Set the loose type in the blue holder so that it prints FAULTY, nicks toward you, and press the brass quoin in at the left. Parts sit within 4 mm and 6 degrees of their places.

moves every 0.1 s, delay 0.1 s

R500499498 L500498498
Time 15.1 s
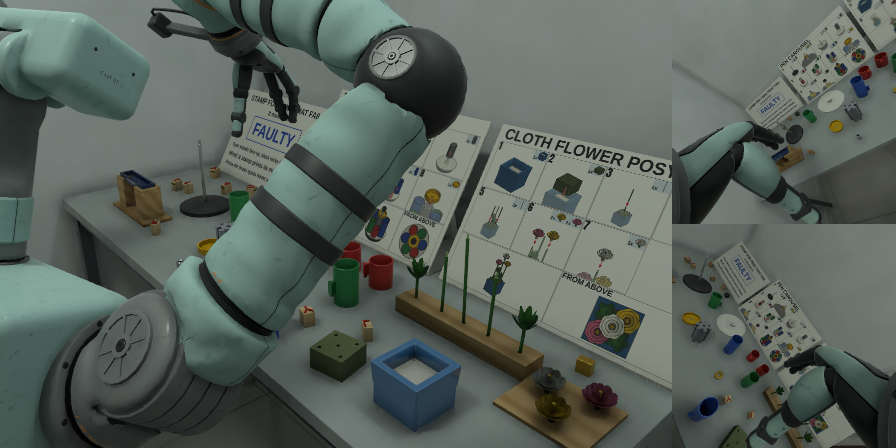C522 R479547446500600500555500584081t513490603i518589604m503589605e518522376 L382546500500600500445500416081t513510603i518411604m503410605e318552464

R500495497 L499495497
R499487496501500500500e496487495 L499487496501500500500e497487495
R498478496e494476491 L498478495e494474489
R498472495501500499500e492470491 L498472494501500499500e493464485
R499471496e492472493 L498471495e495461483
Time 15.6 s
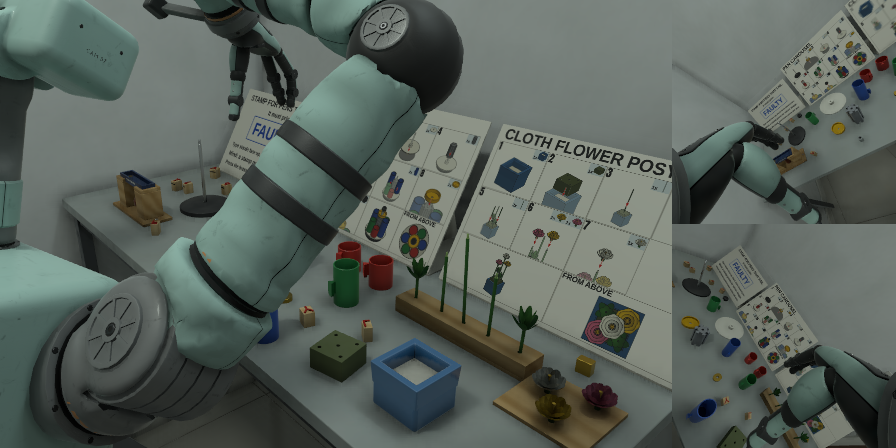C522 R478538445501600501555499584081t513490603i518589604m503589605e515513372 L382538499500600501445501416081t513510603i518411604m503410605e316542460

R501475499e494475494 L500474498e496461483
R502479501e496477496 L502479501e496464484
R502481501e496478496 L502480501e496463483
R502481500e496478496 L501480500500500500500e497462482
R502484500500500501500e497479496 L501483500e498463482
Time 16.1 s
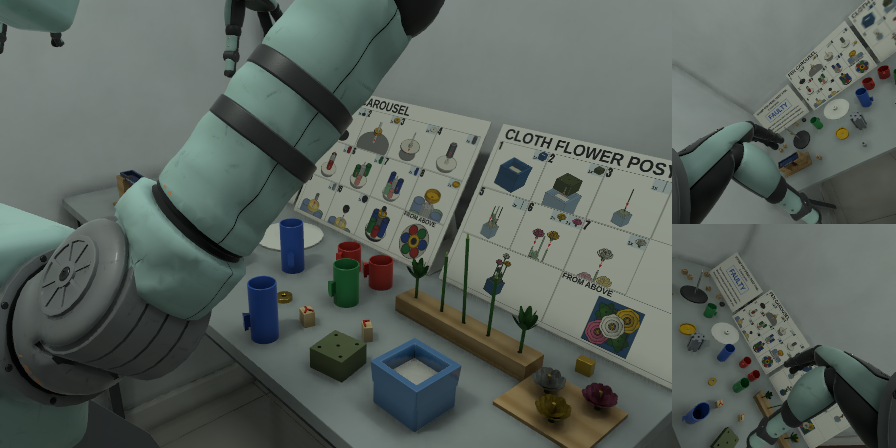C522 R478526446501600500555499584081t513490603i518589604m503589605e512499369 L382526499500600500445500416081t513510603i518411604m503410605e313521450

R502490500e499483498 L501489500500500500500e498468484
R502497500 L501497500e500481490
R502500501500500500500
L501500500500500500500
hold
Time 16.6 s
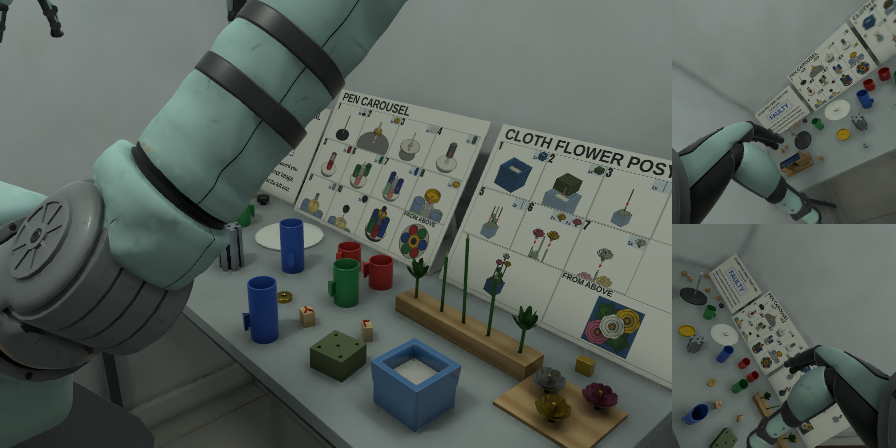C522 R479524447500600500555500584081t513490603i518589604m503589605e511495368 L382524500500600500445500416081t513510603i518411604m503410605e313512445

R499497497
hold
Li499500500m500508500
Li497500500m500529494
L501498499i496500500m501547476
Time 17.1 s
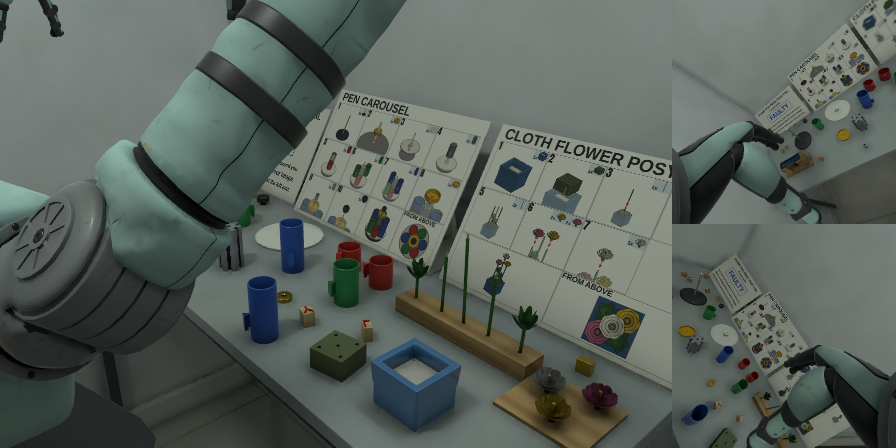C522 R479524446500600500555500584081t513490603i518589604m503589605e511495368 L382524499500600500445500416081t513510603i517411604m503420605e313513445

Li496500500m502543464
Lm502525466
hold
hold
Lm500500495
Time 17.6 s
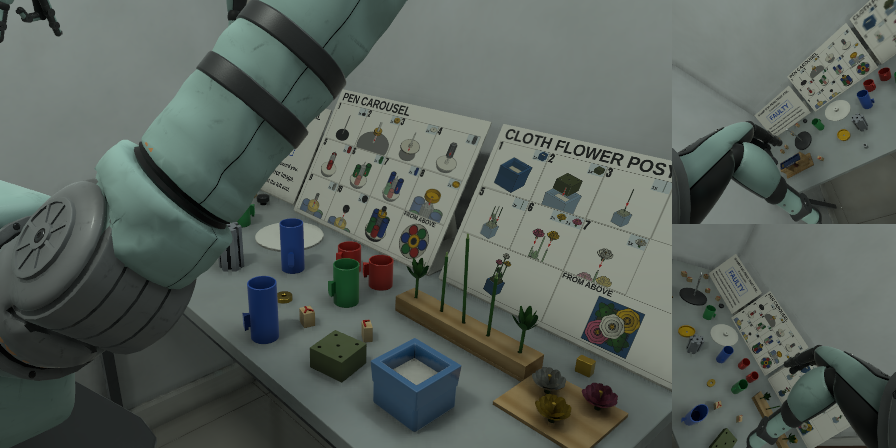C522 R479524446500600500555500584081t513490603i518589604m503589605e511495368 L382524500500600500445500416060t513510603i513412604m505463566e313512445

B501501499
B504507495
B509517489
B514527481
B519536475
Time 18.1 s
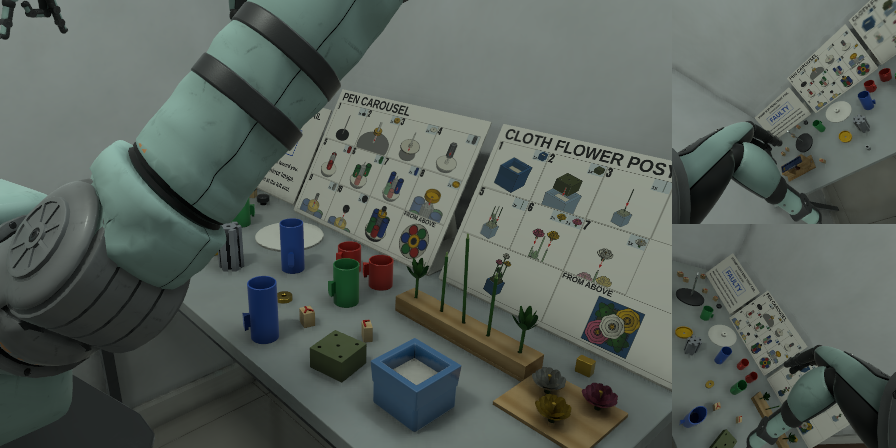C522 R479524450500600500558500581081t513490603i518589604m503589605e508495371 L384523508500600500442500419061t513511603i513412604m505463562e312512455

B524543469
B528549465
B530554462
B532556460
B532556460
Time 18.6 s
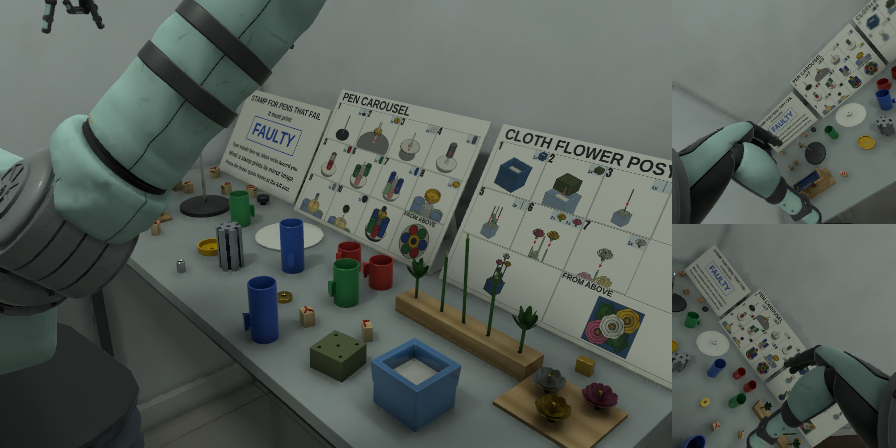C522 R476524468500600500568500573081t513490603i518589604m503589605e495495385 L390524537500600500432500427061t513511603i513412604m505463562e312512494

B531555461
B529551464
L500497496 B526545468
B521538473
B516530478
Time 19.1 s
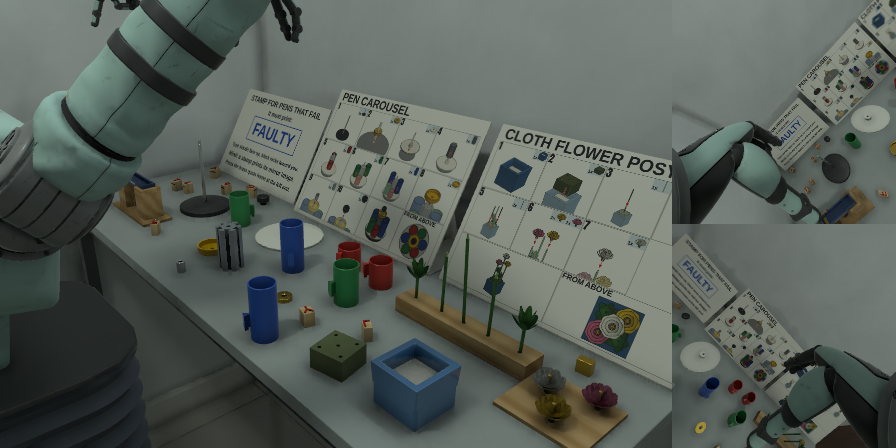C522 R476524486500600500577500564081t513490603i518589604m503589605e485495400 L400524565500600500423500436061t513511603i513412604m505463562e318512532

B511521485
B505510493
hold
hold
hold
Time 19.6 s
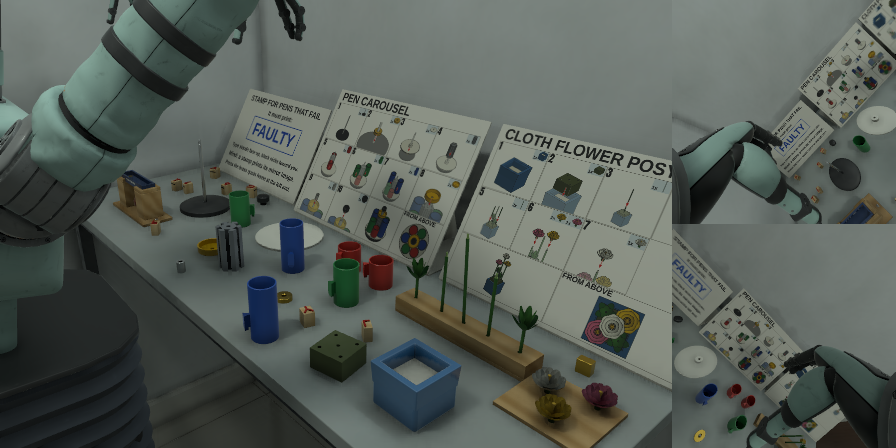C522 R477524487500600500579500561081t513490603i518589604m503589605e482495403 L402523568500600500421500438061t513511603i513412604m505463562e319512539

hold
hold
hold
hold
hold
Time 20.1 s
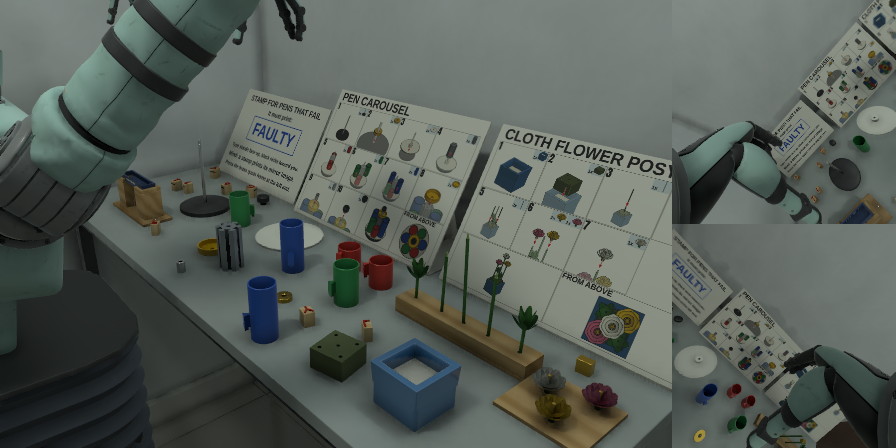C522 R477524488500600500579500562081t513490603i518589604m503589605e482495403 L402524570500600500421500438061t513511603i513412604m505463562e319512540

hold
hold
Le500496497
Le500492492
Lt500499501i500502501e499490490
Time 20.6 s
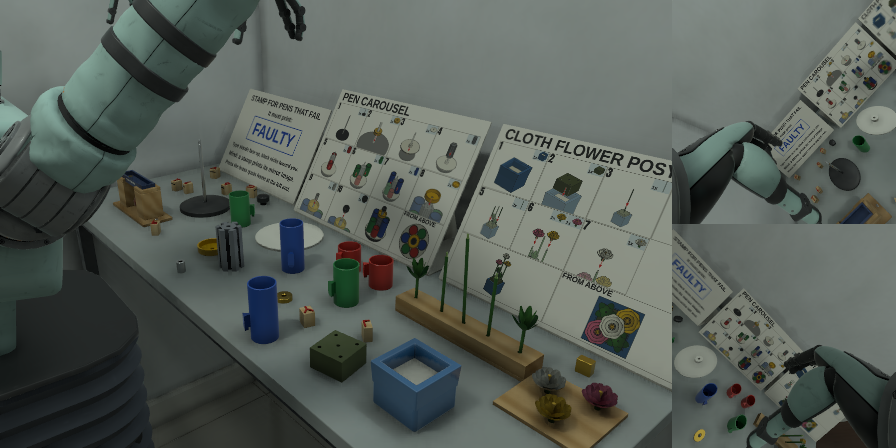C522 R477524488500600500579500562081t513490603i518589604m503589605e482495403 L402524570500600500421500438061t513511603i513412604m505463562e319511538

L502497503502498497500t500493501i500507501
L506495512504496493500t500489501i500512501
L511493522508495488500t500488501i500512500
L514490530511494484500i500511500
L516486534514494480500t500493499i500511500
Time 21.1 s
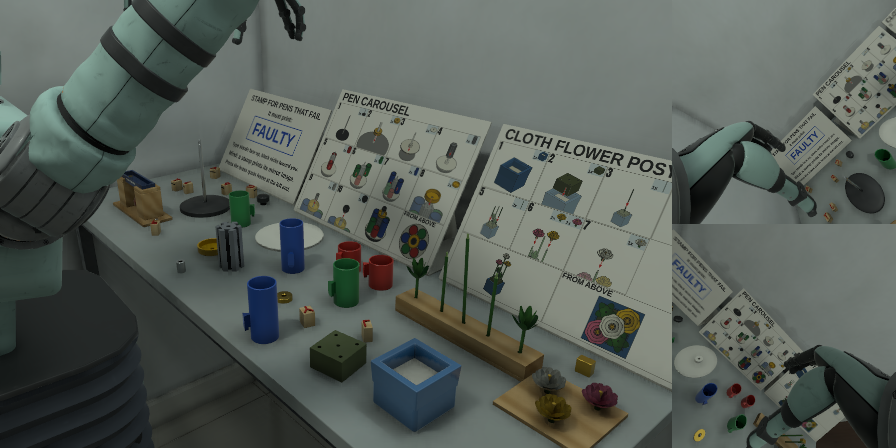C522 R477524488500600500579500562081t513490603i518589604m503589605e482495403 L407521579516598511427519434041t513498606i513427605m505463562e319513540

L518482536518495478500t500496498i500505500
L519478532520498478500t500492499i500504500
L518476527522501478500t500499500i500502500
L518476520523505480500t500489500i501514498m500500499
L518477513523508482500t500498500i500502500m500501500
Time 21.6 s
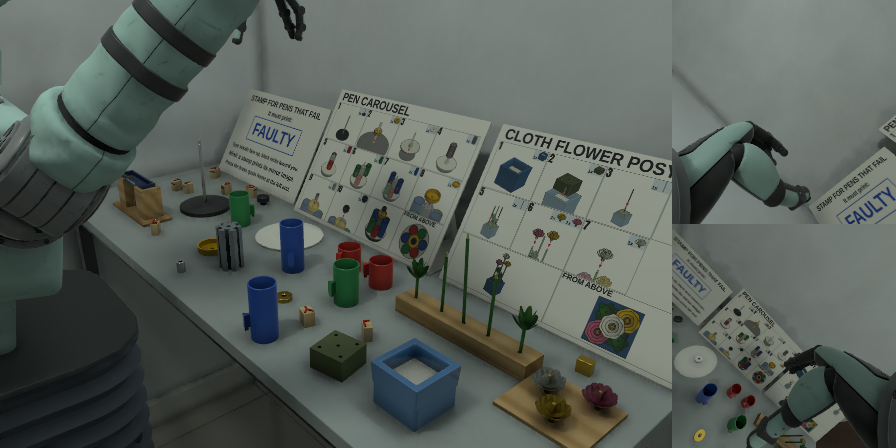C522 R477524488500600500579500562081t513490603i518589604m503589605e482495403 L419510597551575542445566449029t513491605i513436605m505463562e319525548

L518479503524511484500t500496500
L518482495524513486500t500499500m500500501e501509505
L518488486524517489500t500498500e501504502
L518494477524520493500e503512507
L518502471523521496500e504510507
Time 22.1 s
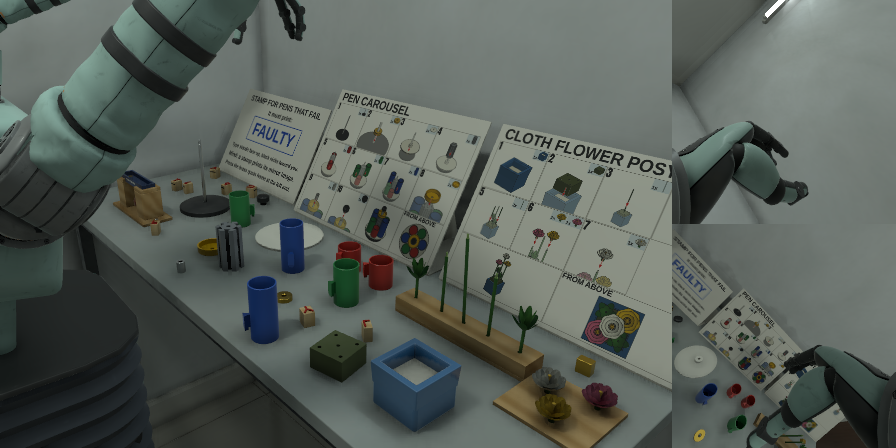C522 R477524488500600500579500562081t513490603i518589604m503589605e482495403 L430501594577541549455589497025t513486605i513435606m505463563e320530552

L517508466522523498500
L515517462521525501500
L512525459520526504500
L509533459518525508500
L505537462516524510500
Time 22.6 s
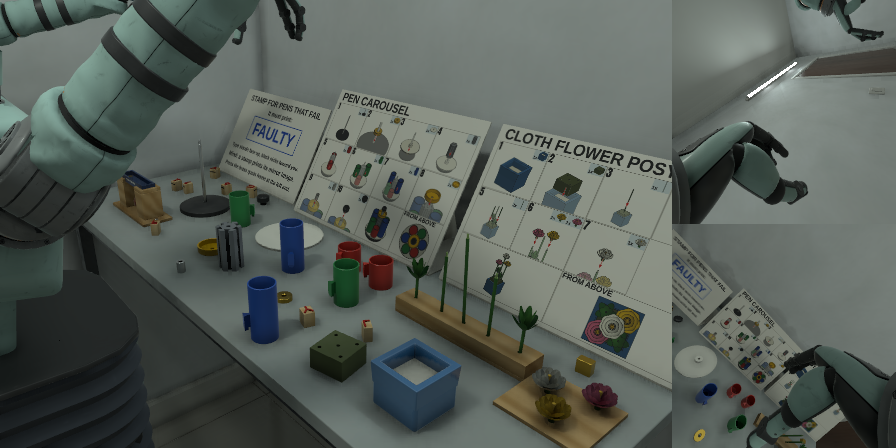C522 R477524488500600500579500562081t513490603i518589604m503589605e482495403 L438512575592530524462578549024t513486605i513435606m505463563e322532554

L502539465514523512500
L499541467513521513500
L495543470512520514500
L492543473511520515500
L490544476511519517500
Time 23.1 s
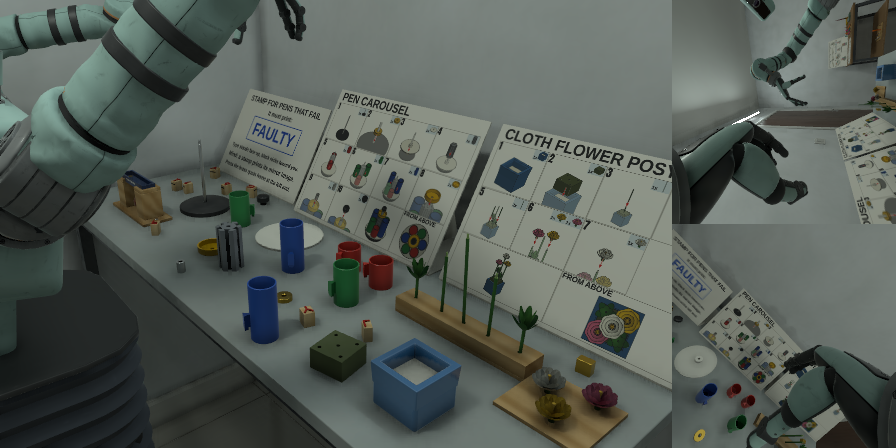C522 R477524488500600500579500562081t513490603i518589604m503589605e482495403 L437536558587548498472555578024t513486605i513435606m505463563e325536557

L488544479510518518500
L484544483510517519500
L482544485510516521500
L479543488510515522500
L476542491510514523500
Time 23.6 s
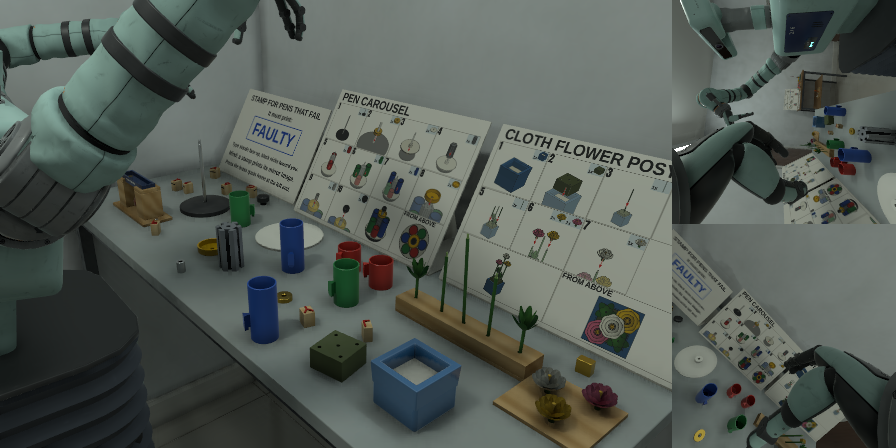C522 R477524488500600500579500562081t513490603i518589604m503589605e482495403 L428562549562577486483531594024t513486605i513435606m505463563e329539559

L474541495510513525500
L472539498510512527500
L470536500510511528500
L468534503511509529500
L475535503510506524500
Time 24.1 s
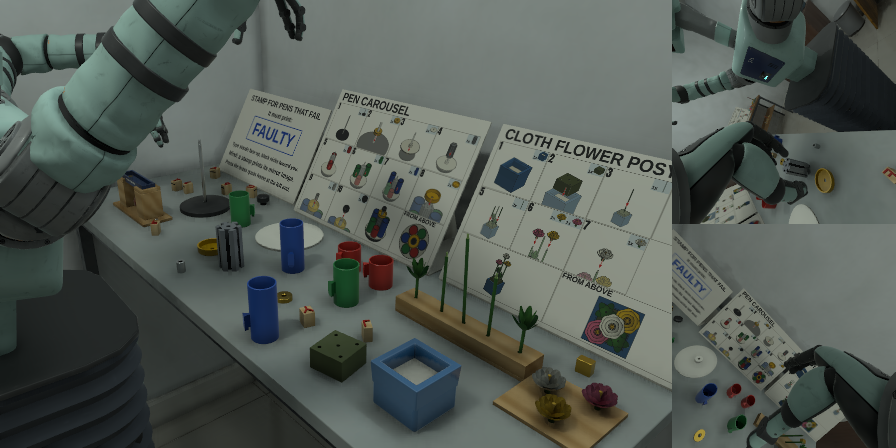C522 R477524488500600500579500562081t513490603i518589604m503589605e482495403 L411584550516599494494507600024t513486605i513435606m505463563e335542562

L484539502507503516500
L492545500503502509500
L497548499
L499545499
L499539499e505514502
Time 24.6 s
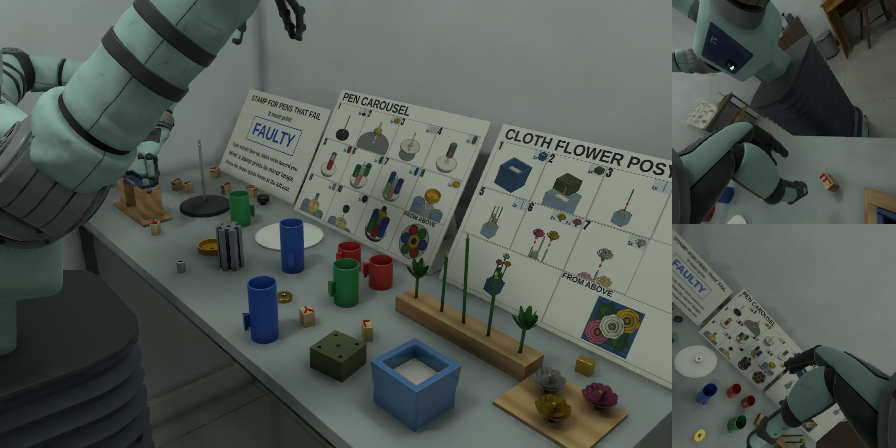C522 R477524488500600500579500562081t513490603i518589604m503589605e482495403 L406611551500600499497501600024t513486605i513435606m505463563e338550564

L500529498
L500518498
L500509498
hold
hold
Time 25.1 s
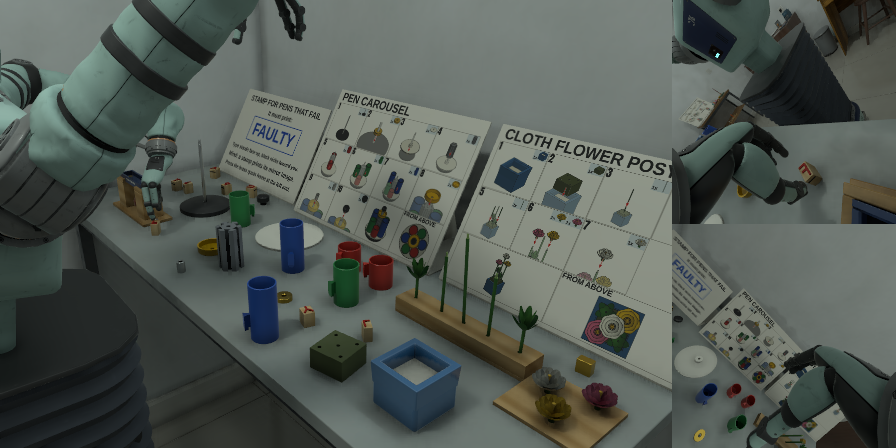C522 R477524488500600500579500562081t513490603i518589604m503589605e482495403 L406619551500600499497501600024t513486605i513435606m505463563e340554564

L499498499
hold
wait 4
L500497498
hold
hold
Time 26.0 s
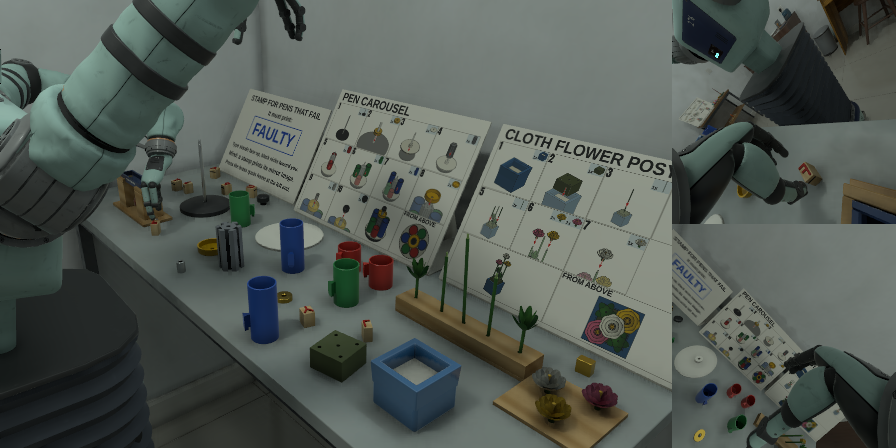C522 R477524488500600500579500562081t513490603i518589604m503589605e482495403 L406619551500600499497501600024t513486605i513435606m505463563e340554564

hold
L499501499
L498505498
L498508498
L499509498
L499509498
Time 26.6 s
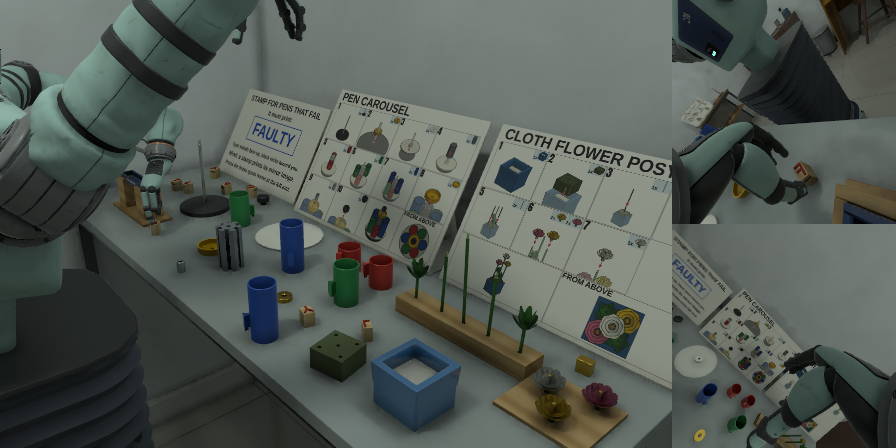C522 R477524488500600500579500562081t513490603i518589604m503589605e482495403 L405623550500600499497501600024t513486605i513435606m505463563e340555564

L499509498
L499506499
L500503499
hold
hold
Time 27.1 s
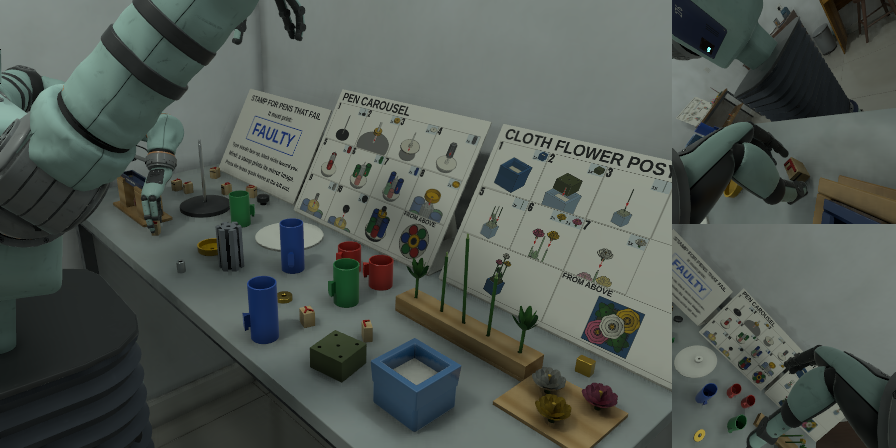C522 R477524488500600500579500562081t513490603i518589604m503589605e482495403 L405626550500600499497501600024t513486605i513435606m505463563e340557564

hold
L500498499501499500500t500495500i500505500
hold
Lt500495500i500505500
Lt500496500i500506500
Lt500496500i500505500
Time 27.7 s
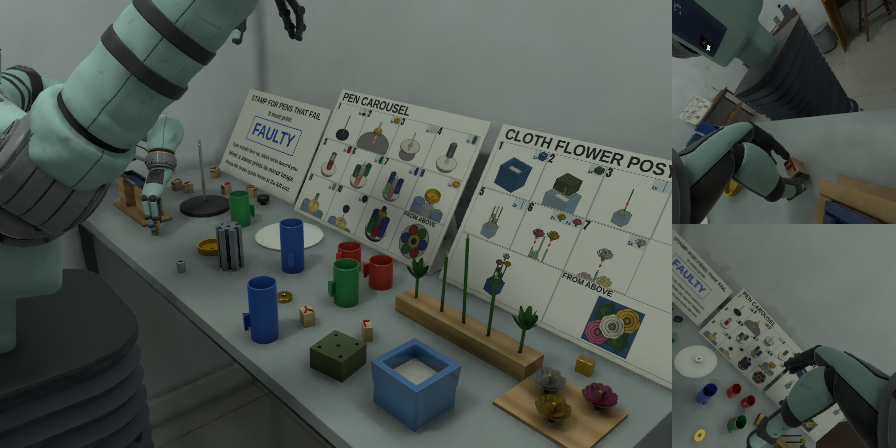C522 R477524488500600500579500562081t513490603i518589604m503589605e482495403 L405626551500600500496500600016t513481605i513441606m505463563e340557564

Lt500496500i500506500
Lt500495500i500506500
Lt500495500i500506500
Lt500498499i500503499
Lt500495498i501506497m500500498
L499493499t500490497i501510496m500500497
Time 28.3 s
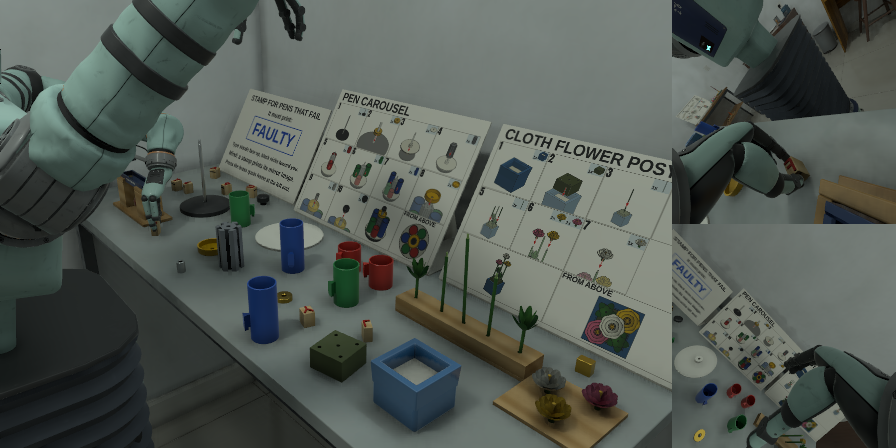C522 R477524488500600500579500562081t513490603i518589604m503589605e482495403 L405626551500600500496500600011t513478605i513447605m505463562e340557564

L499486499500501500500t500489497i501510497
L500476499500505500500t501489497m500500497
L499469499500509500500m500500497
L498467501500516500500
L498468504500524500500m500500497
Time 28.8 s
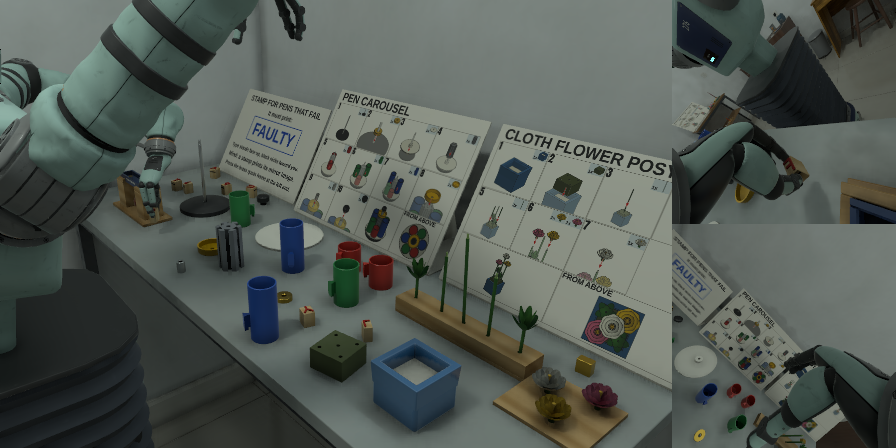C522 R477524488500600500579500562081t513490603i518589604m503589605e482495403 L405615551500600500507500600008t513476604i513448605m505463558e341551564

L498473505500529501500
L498477505500531501500t501490498i502509497m500500497
L498481504500532501500
L497485504500533500500
L497487505500534500500i501509497m500499498
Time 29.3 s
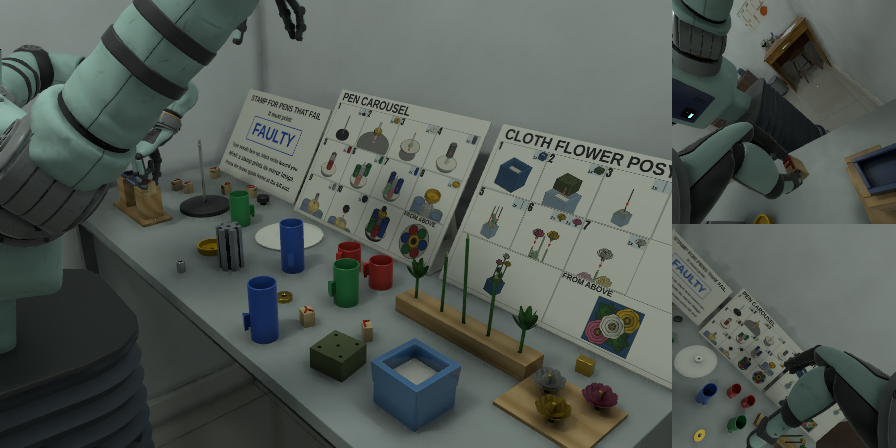C522 R477524488500600500579500562081t513490603i518589604m503589605e482495403 L403602554501600499564500577007t513475604i514449605m505463555e349545566

L497489505501534501500
L497491505501534501500
L497492505500534501500
L497492505500534500500
L497493505501534500500
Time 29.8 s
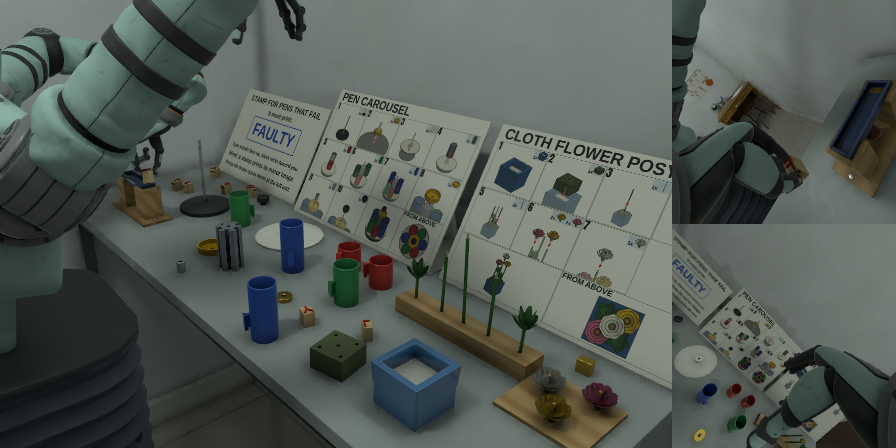C522 R477524488500600500579500562081t513490603i518589604m503589605e482495403 L402599558500600499596500529007t513475604i513449605m505462553e356536565

L496494505501534500500
L497494505500534500500
L497494505500534500500
L497495505500533500500
L496496505501533500500
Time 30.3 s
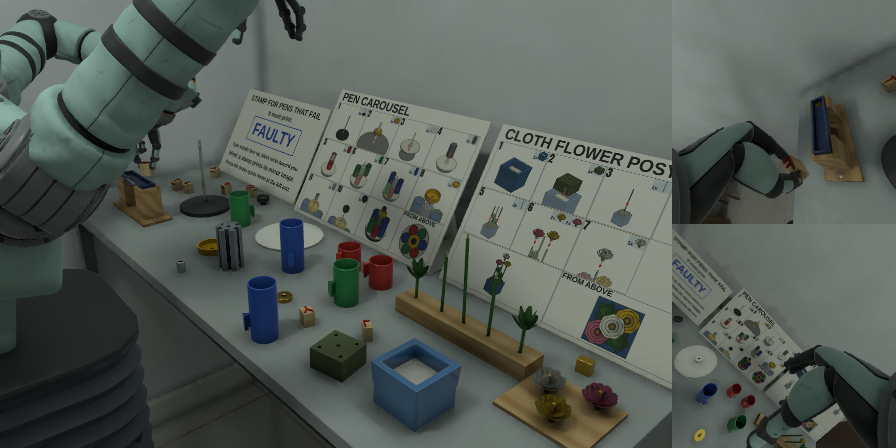C522 R477524488500600500579500562081t513490603i518589604m503589605e482495403 L400596561500600499594500466007t513475604i513449605m505462553e354529563

L496497505501534500500
L497497505500534500500
L497497505500533500500
L496497505500533500500
L496497505500534500500
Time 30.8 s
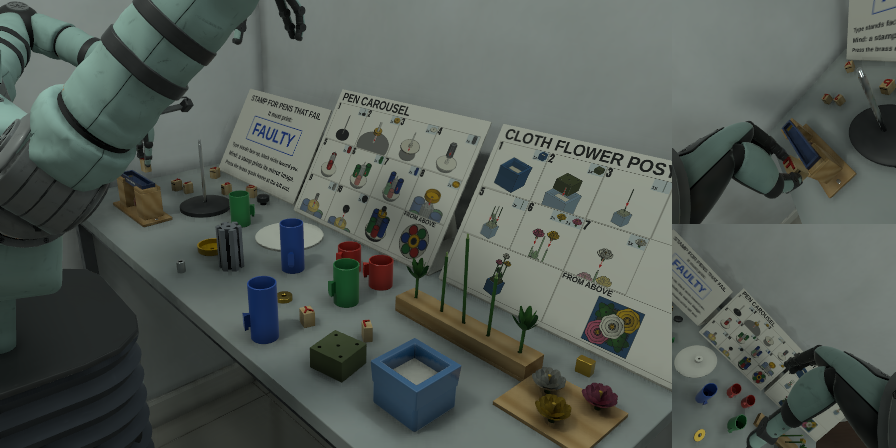C522 R477524488500600500579500562081t513490603i518589604m503589605e482495403 L398595565500600500549500413007t513475604i513449605m505462553e342527560

L496498505500534499500
L496498505500533499500
L496498505500533500500
L497498506500534500500
L497499506500534499500
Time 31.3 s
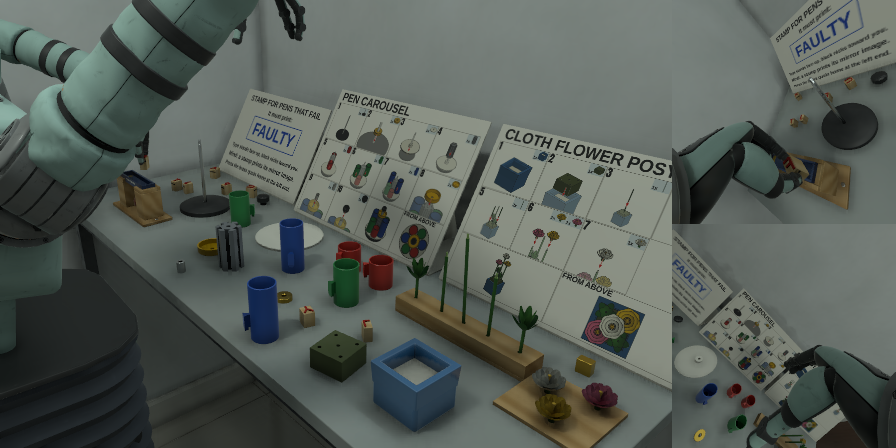C522 R477524488500600500579500562081t513490603i518589604m503589605e482495403 L397595568499600500492500400007t513475604i513449605m505462553e322530553

L497500505500533499500e467510480
L496500505499533499500
L497501505499533499500
L497504505500529499500
L497508504500522499500
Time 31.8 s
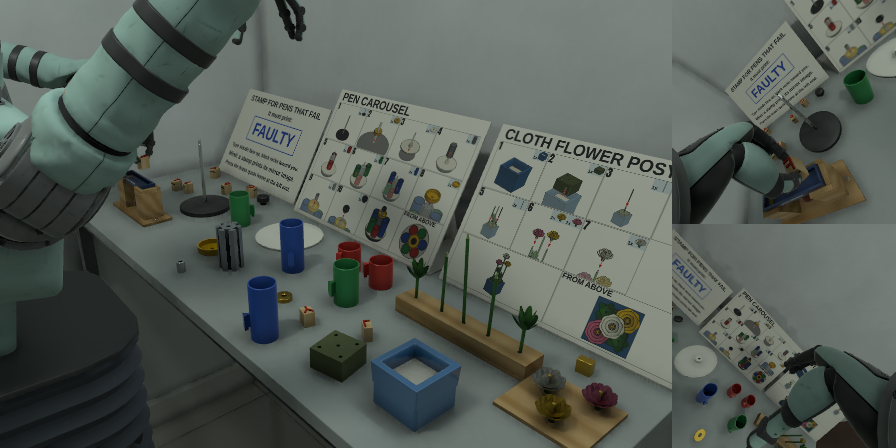C522 R477524488500600500579500562081t513490603i518589604m503589605e482495403 L395596572499600500435499424007t513475604i513449605m505462553e308533544

L498511502499513500500
L500512500
L500508499
hold
hold
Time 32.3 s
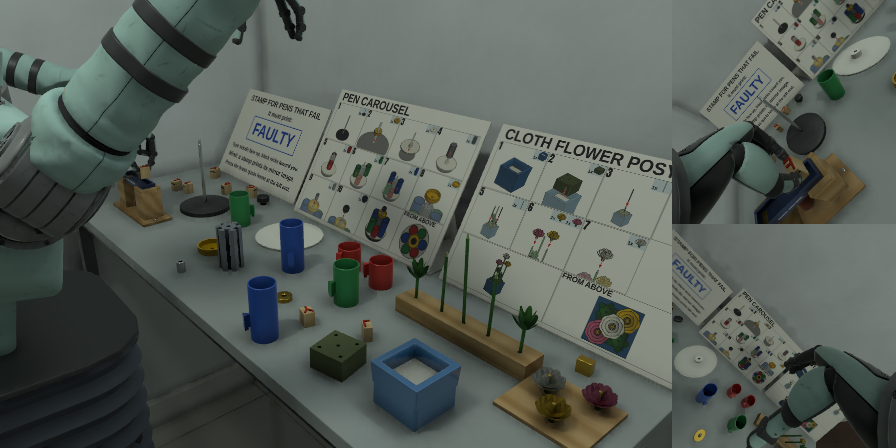C522 R477524488500600500579500562081t513490603i518589604m503589605e482495403 L395602573499600499423499436007t513475604i513449605m505462553e308533544

hold
L501501498
L502504498
L501504498
L500503499
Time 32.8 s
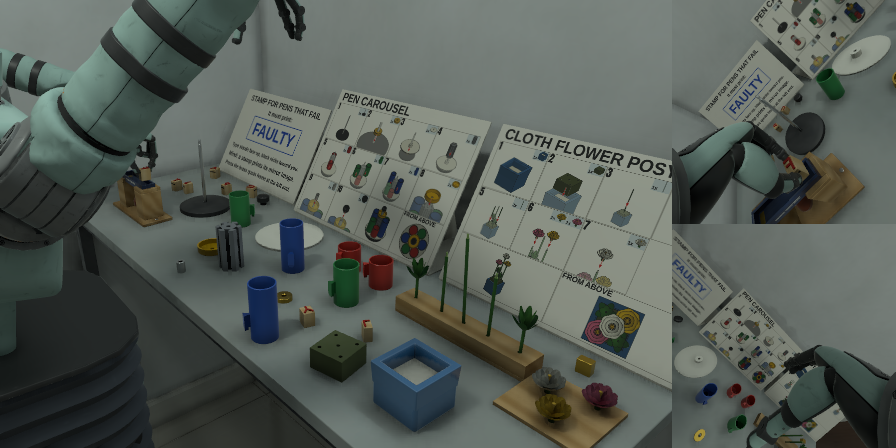C522 R477524488500600500579500562081t513490603i518589604m503589605e482495403 L395604572499600499423499436007t513475604i513449605m505462553e309533545

L499501499
L499501498
L500502498
L500502499
L500503499
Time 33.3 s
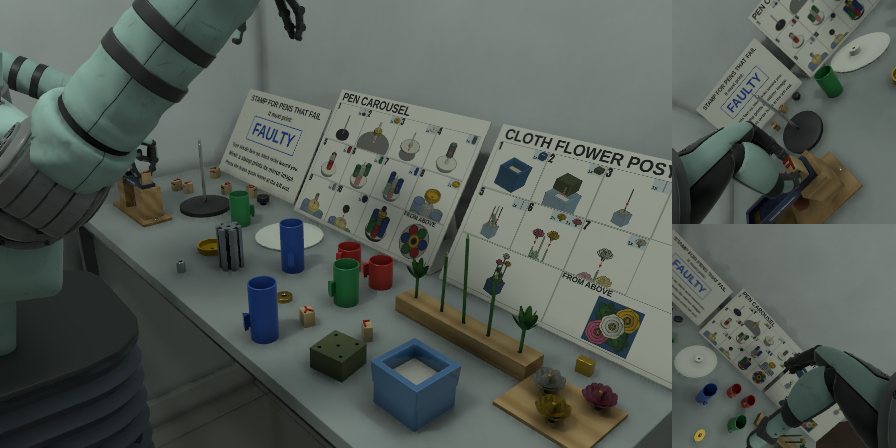C522 R477524488500600500579500562081t513490603i518589604m503589605e482495403 L395606572499600499423499436007t513475604i513449605m505462553e310533545

L500504498
L501503498
L501500497
L500499498
hold
